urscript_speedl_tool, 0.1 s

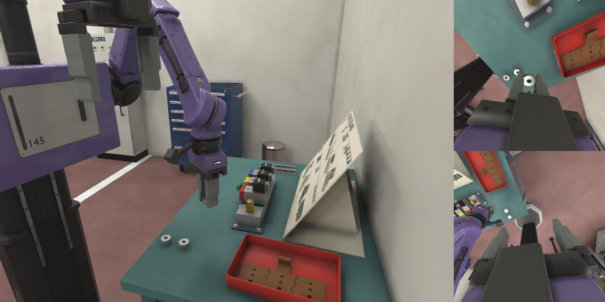R -138 43 369, 0 100 0, -47 0 -88, 94. L -50 330 566, 0 100 0, 55 0 -84, 25. Base. Camera 468, -1 35 94, 100 2 0

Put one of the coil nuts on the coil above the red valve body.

speedl(in_tool([0.000, 0.000, 0.000, 0.00, 0.00, 0.00]), a=5) # right
rq_move(0) # right
speedl(in_tool([0.135, 0.009, -0.037, 0.03, 0.00, -1.41]), a=5) # left
rq_move(204) # left
set_base([0.000, 0.000, 0.00])
